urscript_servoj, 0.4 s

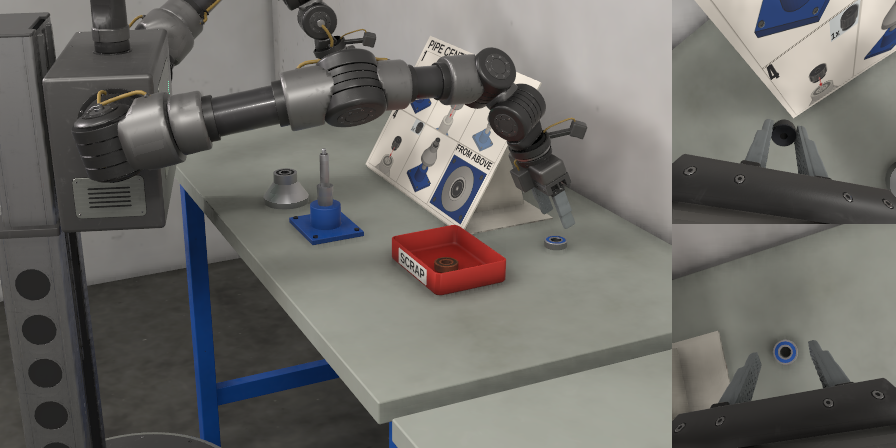R joints 104 4 -128 34 -53 30 -61, 802 -193 64, 40 11 -91, 27 -96 0, 62. L joints 131 41 -116 127 -72 2 143, 506 280 125, 39 2 -92, -46 -86 -21, 28. Torso joints 620. Base. Camera 304 -1870 754, 6 92 -38, 100 -8 -2
servoj([1.8138, 0.0682, -2.2398, 0.5884, -0.9236, 0.5230, -1.0733]) # right
rq_move(112) # right
servoj([2.2844, 0.7194, -2.0267, 2.2230, -1.2527, 0.0358, 2.4977]) # left
rq_move(189) # left
set_torso([0.620])
set_base([0.000, 0.000, 0.0000])

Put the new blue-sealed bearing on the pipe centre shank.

servoj([1.7701, 0.0704, -2.2284, 0.5914, -0.8973, 0.4821, -1.0597]) # right
rq_move(118) # right
rq_move(211) # left
set_base([0.000, 0.000, 0.0001])
